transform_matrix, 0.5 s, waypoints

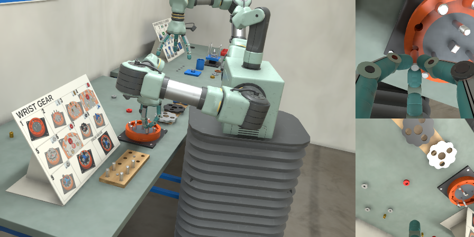R 311 -420 295, 0 0 -100, 0 100 0, 142, tips 0 -82 147, 71 41 147, -71 41 147. L 376 -57 81, 0 0 -100, 67 -74 0, 6, tips 0 12 146, 10 -6 146, -9 -5 146. Base. Camera 262 1250 676, 0 -92 -39, -99 -4 11
right matrix: -1.000 0.000 -0.002 0.311 0.000 1.000 0.003 -0.420 0.002 0.003 -1.000 0.295; gripper: 0.142; thumb: 0.000 -0.082 0.147; index: 0.071 0.041 0.147; middle: -0.071 0.041 0.147
left matrix: 0.745 0.667 0.000 0.376 0.667 -0.745 0.004 -0.057 0.003 -0.003 -1.000 0.081; gripper: 0.006; thumb: 0.000 0.012 0.146; index: 0.010 -0.006 0.146; middle: -0.009 -0.005 0.146
base: 0.000 0.000 0.000

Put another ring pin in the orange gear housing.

right matrix: -1.000 0.000 -0.002 0.311 0.000 1.000 0.003 -0.419 0.002 0.003 -1.000 0.295
left matrix: 0.745 0.667 0.000 0.376 0.667 -0.745 0.004 -0.058 0.003 -0.003 -1.000 0.067; gripper: 0.000; thumb: 0.000 0.001 0.141; index: -0.004 0.003 0.137; middle: 0.004 0.003 0.138
